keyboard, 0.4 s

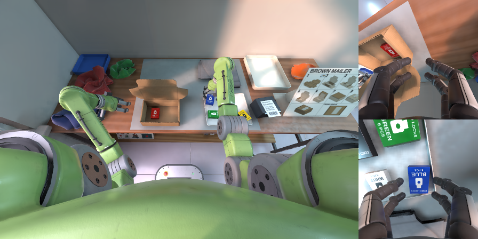R 217 670 500, 1 100 5, -98 0 20, 59, tips 18 -38 146, 18 37 146, -18 38 146, -18 -37 146. L -306 575 371, 25 86 45, -90 4 43, 29, tips 18 23 147, 18 -23 147, -18 -23 147, -18 22 147. Base. Head 0 64. Camera 725, 0 90 44, 100 0 0

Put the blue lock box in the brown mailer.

R> d1 f25 w7 e1 x4 thumb 0 0 1 index 0 -1 1 middle 0 -1 1 ring 0 0 1
